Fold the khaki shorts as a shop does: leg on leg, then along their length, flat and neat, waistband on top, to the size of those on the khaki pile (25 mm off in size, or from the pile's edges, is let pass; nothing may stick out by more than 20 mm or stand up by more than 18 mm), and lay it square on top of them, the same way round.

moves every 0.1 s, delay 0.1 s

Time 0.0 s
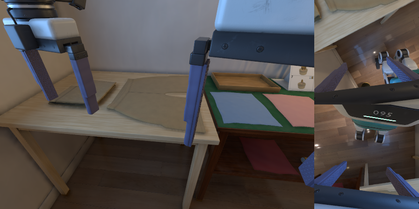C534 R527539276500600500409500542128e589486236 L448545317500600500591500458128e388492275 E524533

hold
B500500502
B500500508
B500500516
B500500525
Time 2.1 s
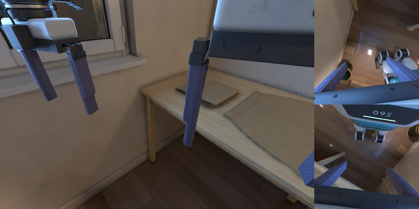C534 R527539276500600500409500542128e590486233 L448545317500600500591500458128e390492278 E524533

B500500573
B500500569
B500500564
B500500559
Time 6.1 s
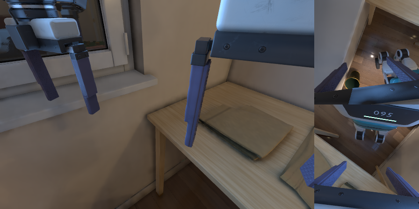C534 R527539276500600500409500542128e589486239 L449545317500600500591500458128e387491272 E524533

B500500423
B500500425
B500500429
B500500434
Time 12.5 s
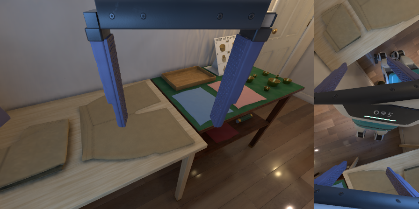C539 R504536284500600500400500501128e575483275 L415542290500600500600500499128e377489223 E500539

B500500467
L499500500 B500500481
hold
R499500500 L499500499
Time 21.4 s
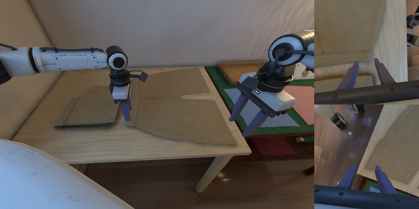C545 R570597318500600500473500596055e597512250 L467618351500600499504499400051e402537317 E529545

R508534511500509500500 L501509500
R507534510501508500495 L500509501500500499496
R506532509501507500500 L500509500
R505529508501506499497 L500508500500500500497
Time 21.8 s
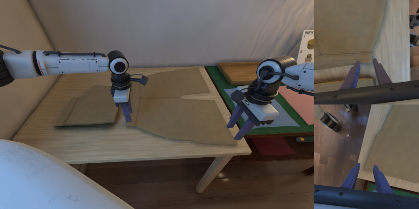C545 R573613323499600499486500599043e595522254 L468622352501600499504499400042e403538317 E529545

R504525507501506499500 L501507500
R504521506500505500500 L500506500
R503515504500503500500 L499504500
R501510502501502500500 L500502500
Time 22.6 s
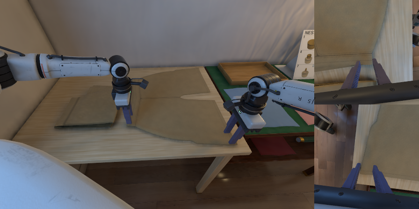C545 R575625326500600500496500600040e592532258 L468625352500600499504499400039e403539318 E529545

hold
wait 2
R501502500 L501502500
R503505500 L501505500
R504508499500500500503 L502508500
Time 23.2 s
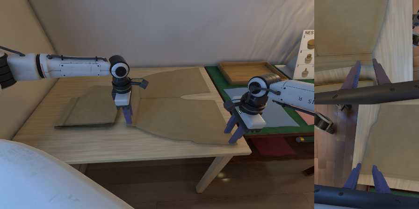C545 R575625326500600500495500600037e592532258 L468625352500600499504499400039e403539318 E529545

R504509499500501500504 L502509499501499500503
R504508500 L502509499
R503508500500500500505 L502508499
R503508500 L502507500
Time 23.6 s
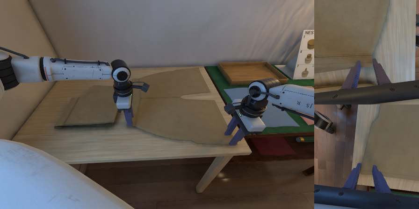C545 R577629326500600500496500600038e593534258 L468629351500600500505500400039e404541318 E529545

R503506500 L502506500
R502503500
hold
hold
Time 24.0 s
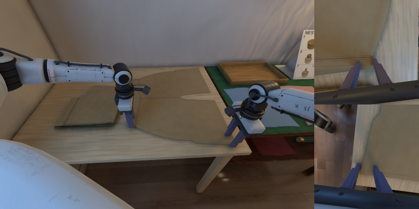C545 R578631326500600500496500600042e592536258 L469631351500600500505500400042e405542319 E529545

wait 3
R500501500 L500501500
R500502500 L500502500
R499503500
R500503500 L500501500
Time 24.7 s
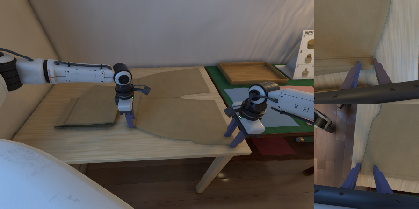C545 R578632326500600500496500600042e593536258 L469632351500600500505500400042e405542319 E529545

R500504500 L500502500
R500504500
R500503499 L500501500
R500504499 L500501500
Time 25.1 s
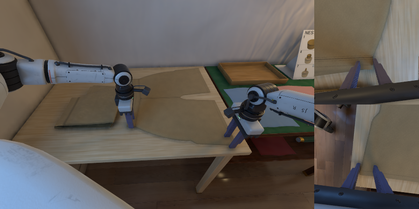C545 R578633326500600500496500600042e592537258 L469632351500600500505500400042e405542319 E529545

L500502500
L500503500
L500503500
L500503500
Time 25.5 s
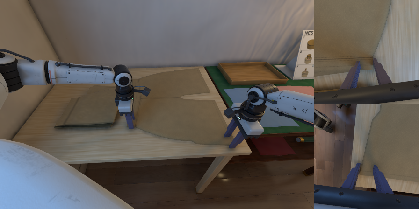C545 R578633326500600501496499600042e592537258 L469633351500600500505500400042e405542319 E529545

hold
hold
R500504499499500500496 L500503500499500501496
hold
hold
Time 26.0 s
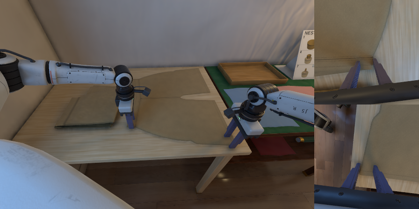C545 R578633326500600501496499600042e592537258 L469633352500600500505500400042e406542319 E529545

hold
hold
hold
R500504499499500500496 L500502499499500500496
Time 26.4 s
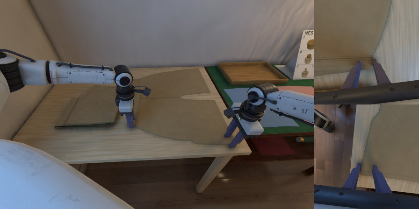C545 R578633326500600501496499600038e592537258 L469633352500600501505501400038e406542319 E529545

hold
R500504498499500500496 L500503499500500500496
hold
L499503499499501500497
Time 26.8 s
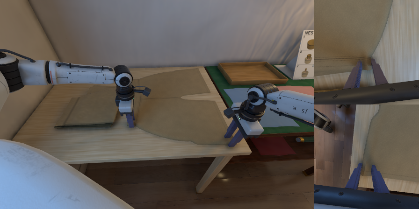C545 R578633326500600501496499600031e592537258 L469633352500600501505501400031e406542319 E529545

hold
R500504498498500500495 L499503499499500500497
hold
R500504499499500500495 L500504499499500501497
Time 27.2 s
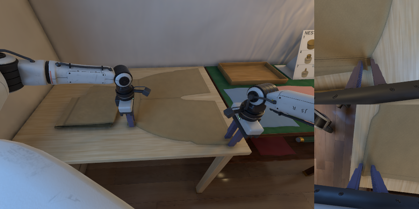C545 R578633326500600500496500600027e592537258 L469633352500600501505501400025e406542319 E529545

hold
L499504499499500500497
hold
R500501501500500500500 L500501500500500500500
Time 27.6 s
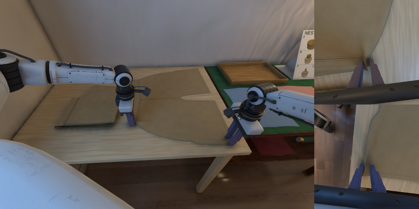C545 R578633326500600501496499600022e592537258 L469633352500600501505501400020e406542319 E529545

hold
R500501500
L500501500
L500501500500500500503
R500501500500500500495 L500501500500500500497
R500502500
R500503500
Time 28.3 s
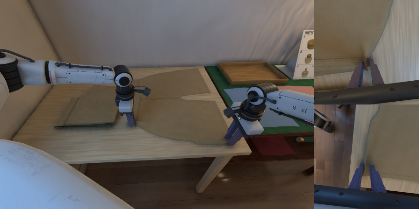C545 R578633326500600501496499600022e592537258 L470633352500600502505502400020e405542319 E529545

L500502500
hold
R500503499
R500503499499500500496 L500502500499500501496
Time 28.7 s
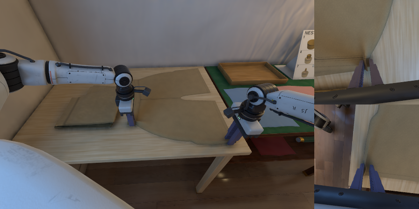C545 R578633327500600501496499600018e592537258 L470633352500600502505502400017e406542319 E529545

hold
R500504499499500500495 L500501500500500500495
hold
R500503499499500500497 L499502500500500500497
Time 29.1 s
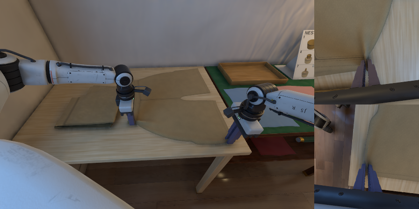C545 R578633327500600501496499600009e592537258 L470633352500600502505502400008e406542319 E529545

hold
hold
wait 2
L499502500499500500490
hold
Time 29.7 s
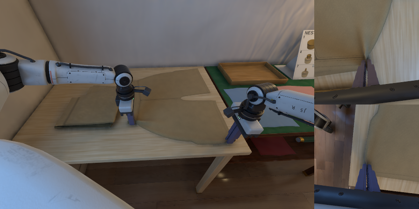C545 R578633327500600501496499600003e592537258 L470633352500600502505502400006e406542319 E529545

hold
R500502499 L499503499500500501500
hold
R501503500
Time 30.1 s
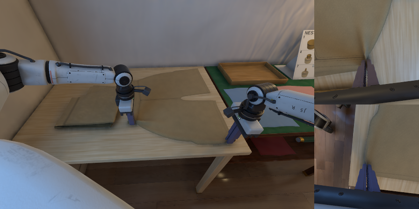C545 R578633327500600500496500600003e592537258 L470633352500600501505501400005e406542319 E529545

hold
hold
hold
R500502500
hold
hold
hold
hold
hold
hold
hold
hold
hold
R500503500
hold
R500502500
hold
hold
hold
hold
hold
hold
hold
hold
hold
hold
R500503500
hold
R500502500
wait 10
R500503500
hold
R500502500
hold
hold
hold
hold
hold
R500501499 L499502498
R501498497 L499499497
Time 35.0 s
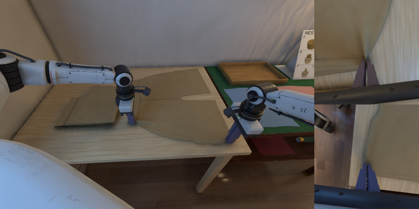C545 R578633327500600500496500600003e592537258 L470633352500600502505502400005e406542319 E529545

R501495494 L500496494498500501500
R501493493 L500494492
R500494491500499500500 L500494491
R500496490 L500496490
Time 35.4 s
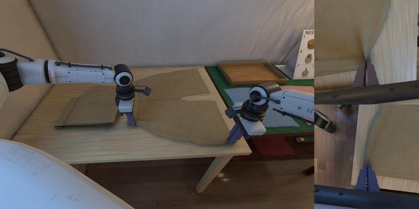C545 R578631324500600500496500600003e594535256 L470631350499600500505500400005e405542319 E529545

R501497488 L501497488
R501498488 L501498487
R501498487 L501498486499500500500
R501499485 L500498485
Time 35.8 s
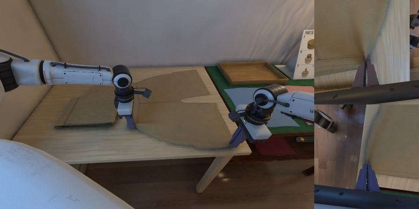C545 R578630319500600501495499600003e598532253 L470630345499600500505500400005e403541318 E529545

R501499484 L500499484
R501499483 L500499484
R501499483 L501499483
R501499483 L501499483
